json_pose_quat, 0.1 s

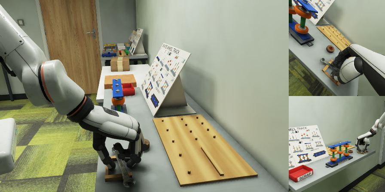R 469 -332 822, 3 0 -100, 99 -12 3, 28, tips 22 42 176, 33 91 178, 9 90 178, -14 58 94, -31 56 85. Base. Camera 313 -785 1192, 43 83 -35, 88 -47 -2
{"arm": {"position": [0.469, -0.332, 0.822], "rotation": [0.011, 0.748, 0.664, 0.012], "gripper": 0.028, "thumb": [0.022, 0.042, 0.176], "index": [0.033, 0.091, 0.178], "middle": [0.009, 0.090, 0.178], "ring": [-0.014, 0.058, 0.094], "little": [-0.031, 0.056, 0.085]}, "base": [0.000, 0.000, 0.000]}

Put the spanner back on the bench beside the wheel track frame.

{"arm": {"position": [0.469, -0.332, 0.819], "rotation": [0.011, 0.749, 0.663, 0.012], "thumb": [0.022, 0.041, 0.176], "little": [-0.030, 0.056, 0.085]}}
